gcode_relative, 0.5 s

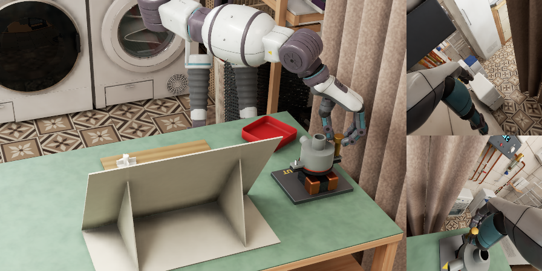R 850 156 139, 0 -1 -100, 40 92 -1, 16, tips 23 40 153, 34 76 154, 9 77 154. L 572 775 199, 0 0 -100, -100 0 0, 119, tips 21 13 152, 30 -130 154, 6 -130 154. Camera 2231 -368 1035, -84 11 -53, 12 99 2

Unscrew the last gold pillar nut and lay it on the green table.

T1 G91 G1 X0.4 Y-0.4 Z1.5 A0.0 B0.0 C25.8 S1.4
T1 M100 (thumb) 0.0 -13.6 5.0
T1 M100 (index) 1.3 7.3 1.7
T1 M100 (middle) 0.5 7.1 3.0
T2 G91 G1 X0.1 Y-0.1 Z0.0
